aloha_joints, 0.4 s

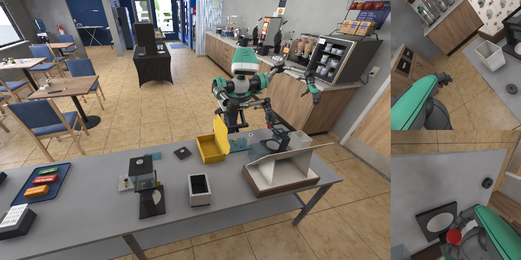R joints 93 -1 -95 102 42 -90 -24, 442 130 132, 83 -38 -40, -2 71 -71, 27, tips 14 24 125, 23 65 125, 6 67 125, -10 43 56, -22 42 51. L joints 64 127 -46 115 116 -57 -4, 361 500 294, 0 0 -100, -100 0 0, 96, tips 15 26 115, 21 -118 116, 4 -119 117, -12 -120 113, -29 -116 93. Torso joints 228. Base. Camera 1391 -719 963, -77 17 -61, 22 98 -1
[1.115, 2.214, -0.811, 2.002, 2.033, -1.003, -0.067, 1.00, 0.015, 0.026, 0.115, 0.021, -0.118, 0.116, 0.004, -0.119, 0.117, -0.012, -0.120, 0.113, -0.029, -0.116, 0.093, 1.616, -0.021, -1.650, 1.785, 0.734, -1.573, -0.425, 0.28, 0.014, 0.024, 0.125, 0.023, 0.065, 0.125, 0.006, 0.067, 0.125, -0.010, 0.043, 0.056, -0.022, 0.042, 0.051, 0.228, 0.000, 0.000, 0.000]

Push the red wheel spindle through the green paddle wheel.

[1.115, 2.214, -0.811, 2.002, 2.033, -1.003, -0.067, 1.00, 0.015, 0.027, 0.115, 0.021, -0.118, 0.116, 0.004, -0.119, 0.117, -0.012, -0.119, 0.113, -0.029, -0.116, 0.093, 1.618, -0.009, -1.677, 1.786, 0.686, -1.541, -0.428, 0.12, 0.015, 0.040, 0.121, 0.022, 0.060, 0.124, 0.006, 0.057, 0.121, -0.010, 0.042, 0.056, -0.021, 0.041, 0.051, 0.228, 0.000, 0.000, 0.000]
